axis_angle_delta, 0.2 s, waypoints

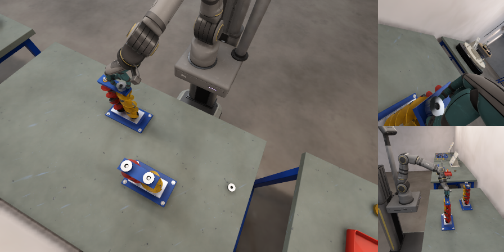R 458 -154 1013, 0 1 -100, 30 -96 -1, 19, tips 11 18 105, 12 60 105, 5 38 53. Base. Camera 707 188 1502, -41 -12 -90, -44 89 8

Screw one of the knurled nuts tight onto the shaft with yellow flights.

position: -0.1 0.1 0.0; rotation: 0.00 0.00 1.00 30.4; gripper: 2.7; thumb: 0.1 -0.6 0.0; index: 0.0 0.6 0.0; middle: 0.0 0.0 0.5
base: 0.0 0.0 0.0
